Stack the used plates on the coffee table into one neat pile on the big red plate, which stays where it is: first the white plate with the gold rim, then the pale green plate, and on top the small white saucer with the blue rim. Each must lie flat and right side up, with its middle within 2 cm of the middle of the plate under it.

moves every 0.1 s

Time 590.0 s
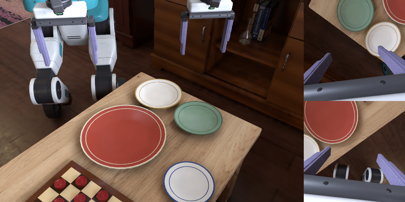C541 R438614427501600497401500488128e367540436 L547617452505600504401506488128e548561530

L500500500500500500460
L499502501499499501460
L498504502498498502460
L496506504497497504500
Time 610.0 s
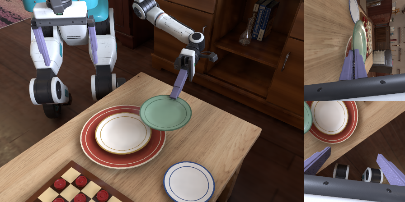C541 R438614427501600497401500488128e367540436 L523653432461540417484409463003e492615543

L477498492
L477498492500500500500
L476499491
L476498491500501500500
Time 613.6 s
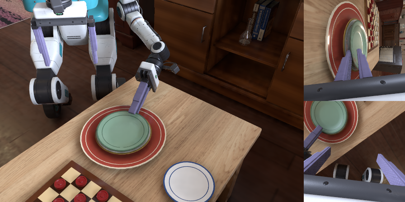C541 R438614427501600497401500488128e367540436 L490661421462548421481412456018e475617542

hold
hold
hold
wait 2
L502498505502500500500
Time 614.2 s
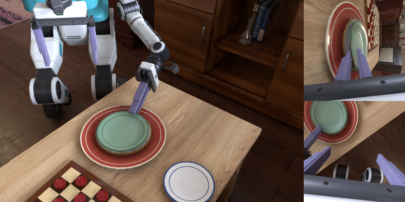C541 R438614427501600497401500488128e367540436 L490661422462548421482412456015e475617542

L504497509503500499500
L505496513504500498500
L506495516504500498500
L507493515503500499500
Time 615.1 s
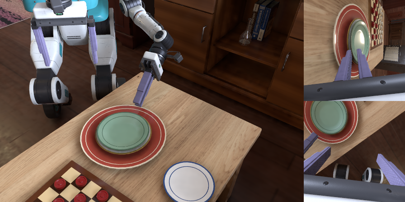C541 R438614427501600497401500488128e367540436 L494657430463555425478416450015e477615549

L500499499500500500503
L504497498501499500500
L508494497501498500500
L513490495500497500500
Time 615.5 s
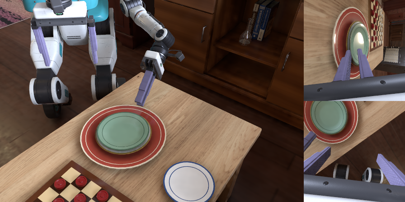C541 R438614427501600497401500488128e367540436 L496655430465555425480417448018e478615549

L517488493500497500500
L521486490501496499500
L524485486501494499500
L522489480501493500500
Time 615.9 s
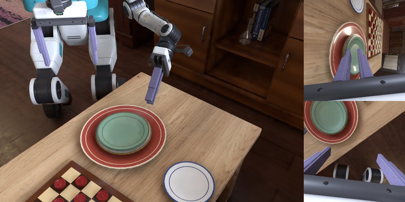C541 R438614427501600497401500488128e367540436 L505649425471556423483417446018e482616545

L518495475501493500500
L515500472501493500500
L514502470501492500500
L514503468501491499500
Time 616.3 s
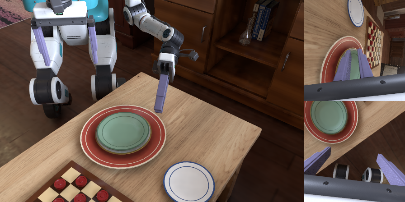C541 R438614427501600497401500488128e367540436 L512649412479558421489418443018e483618534

L514503468501491499500
L514503468502492500500
L515502468501492500500
L515502470501491499500
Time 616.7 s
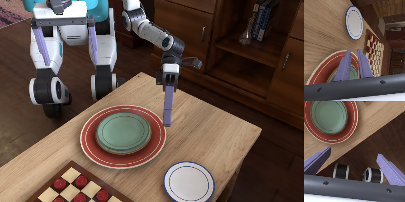C541 R438614427501600497401500488128e367540436 L518650399489559420496419441018e482618520

L515502470501491499500
L514502469501492500500
L513503469502492500500
L513504469502491500500
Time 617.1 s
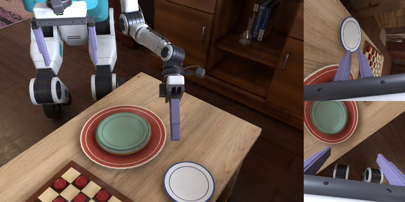C541 R438614427501600497401500488128e367540436 L523651385499561421504421439018e481616506

L513504470501491500500
L514505471501492499500
L513508471501493499500
L511512473501495500500
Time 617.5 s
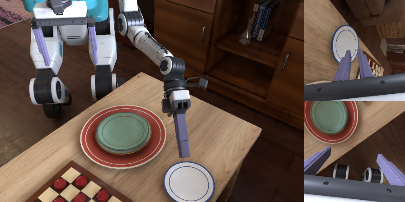C541 R438614427501600497401500488128e367540436 L528654373508562422510421439018e481611491

L508516476
L507517479
L506516484
L504512489
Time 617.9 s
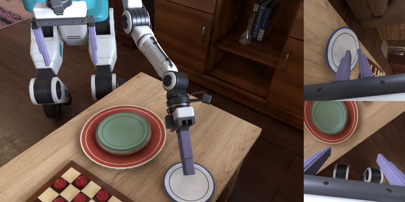C541 R438614427501600497401500488128e367540436 L531661364509562422511422439018e486603481

L503509493
L502505496
hold
hold
hold
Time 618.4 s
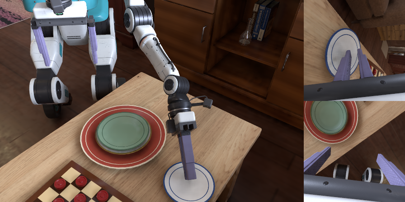C541 R438614427501600497401500488128e367540436 L532663363509562422511422439018e489601478

hold
hold
hold
L499501500
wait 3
L500501500
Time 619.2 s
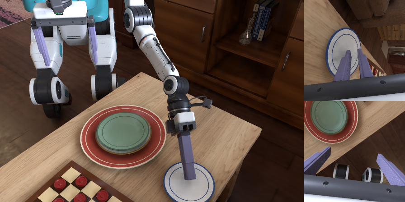C541 R438614427501600497401500488128e367540436 L532663363509562422511422439018e489601478

L500503500
L500504499
L500504498
L500504498
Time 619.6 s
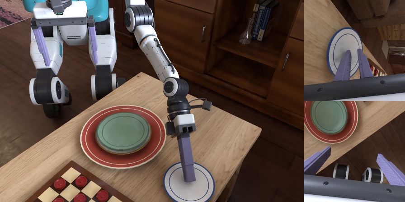C541 R438614427501600497401500488128e367540436 L532665362509562422511422439018e489600477

L501503499
hold
L500502500
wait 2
L501502504
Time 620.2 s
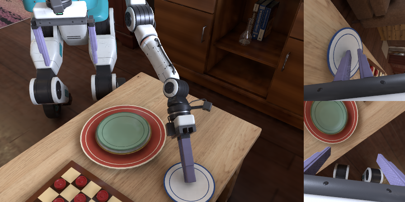C541 R438614427501600497401500488128e367540436 L532665362509562422511422439018e490599476

L502502508
L503502511
L503502512
L502502509
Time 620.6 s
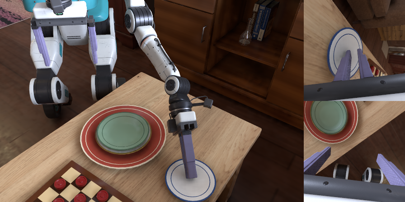C541 R438614427501600497401500488128e367540436 L533665366509562422511422439018e489603481

hold
hold
L501503503
L501503506
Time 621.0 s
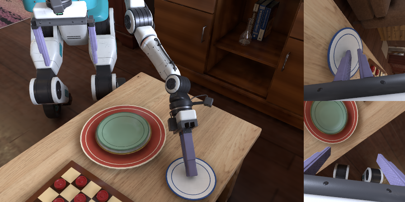C541 R438614427501600497401500488128e367540436 L534665367509562422511421439018e489603482

L503503509501501500500
L503503511500502500500
L505503514500502500500
L505503517501502500500
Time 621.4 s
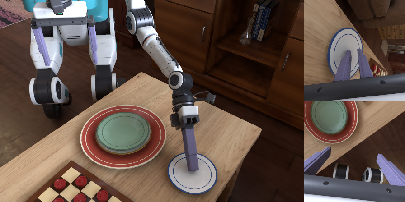C541 R438614427501600497401500488128e367540436 L535665372507561421509421439018e490606486

L506503518501503500500
L506503519501503500500
L506504519501503500500
L505504518
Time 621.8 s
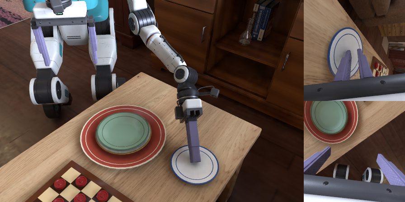C541 R438614427501600497401500488128e367540436 L538665379504561421506421439018e492610494

L505504518501502500500
L505504518501503500500
L505504518501503500500
L504504518501503500500
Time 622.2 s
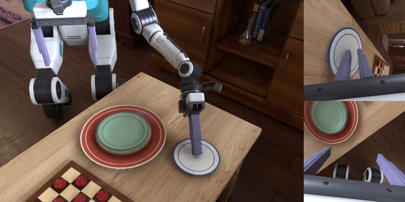C541 R438614427501600497401500488128e367540436 L540665386501561421504421439017e493612500

L505504518501503500500
L506504519502502500500
L505504520502502500500
L505504520501503500500
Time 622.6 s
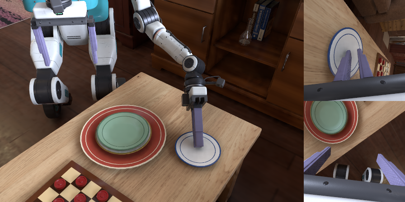C541 R438614427501600497401500488128e367540436 L542665394498561421502421439018e495613507

L505504519501503500500
L505503519501503500500
L504504519501503500500
L504504519501502500500
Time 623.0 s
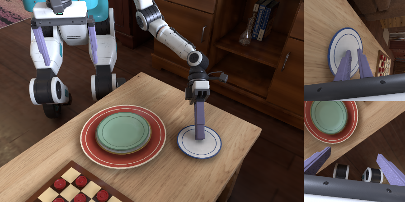C541 R438614427501600497401500488128e367540436 L544665401495561421499421439017e498614513

L503504520502502500500
L502505520502503500500
L501504519501503500500
L501504519501503500500
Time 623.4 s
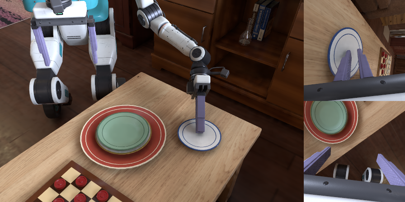C541 R438614427501600497401500488128e367540436 L545665409492561421497421439017e499614519

L501504520501503500500
L501504520501503500500
L500504520
L500504520502502500500
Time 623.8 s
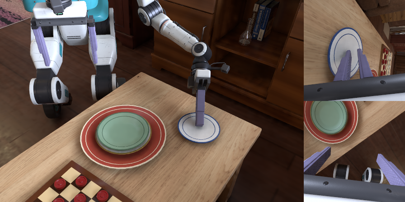C541 R438614427501600497401500488128e367540436 L546665416490561421495421439017e499614526

L500504520502503500500
L501504520501503500500
L501504521501503500500
L500504521502503500500
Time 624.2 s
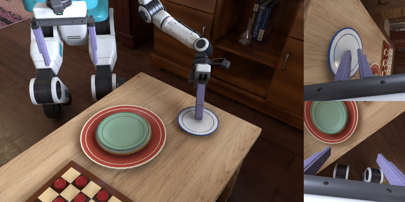C541 R438614427501600497401500488128e367540436 L546665424486561422492421439017e500614532

L500505520502503500500
L501505520501503500500
L500505520
L499504520502502500500
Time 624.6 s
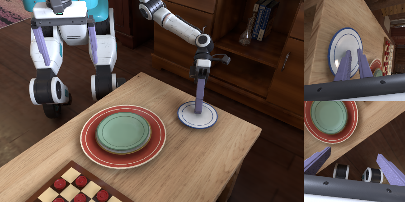C541 R438614427501600497401500488128e367540436 L547665432484561422490421440017e500613537

L499505520502503500500
L500505520501503500500
L500505520501503500500
L499505520502503500500
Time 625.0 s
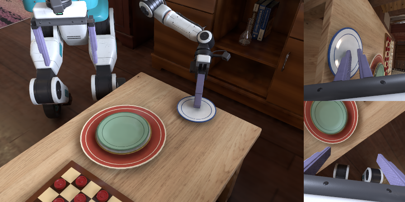C541 R438614427501600497401500488128e367540436 L547665439480561423488421440017e500612542

L500505518
L500504515502502500500
L500504511
L500504509
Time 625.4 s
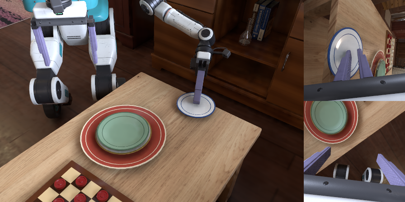C541 R438614427501600497401500488128e367540436 L547665444479561424487421440017e501611546

L500504506501501500500
hold
hold
L500500502
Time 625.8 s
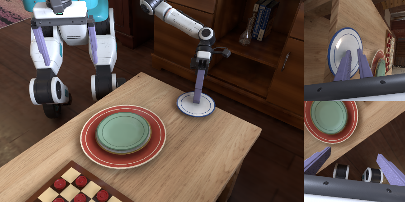C541 R438614427501600497401500488128e367540436 L547665445478561424486421441018e501611546

L500495502501500500500
L500489503499500500500
L501486504497501500500
L503490508495502501500
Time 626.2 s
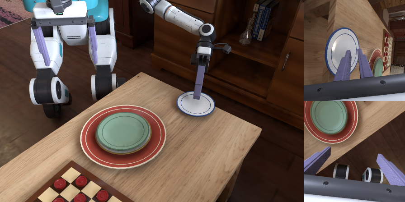C541 R438614427501600497401500488128e367540436 L547661447477559423486419443018e500610548

L505494512493502502500
L505498515492502503500
L506499517492502503500
L506499517492502503500
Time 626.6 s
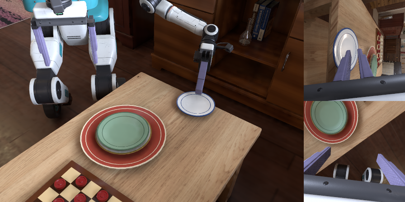C541 R438614427501600497401500488128e367540436 L550660454473549417488413453018e500610549

L505499517492503502500
L505500517492503502500
L506500517492503503500
L506499517492502503500
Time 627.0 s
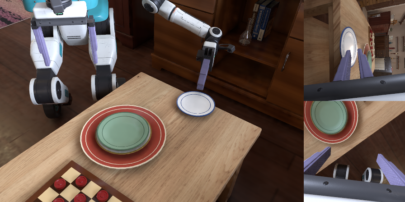C541 R438614427501600497401500488128e367540436 L553660461467536413490407465018e503610548

L506500517492502502500
L505505513493502502500
L504510509495501502500
L502515506497501501500
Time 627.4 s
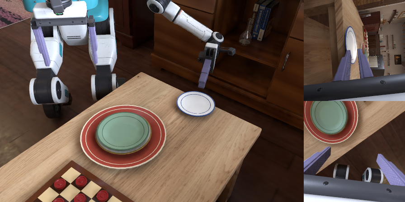C541 R438614427501600497401500488128e367540436 L554663466465527410492404474018e508608543

L501517503498501500500
L500515501499500500500
L500511501
L500506501500500500500
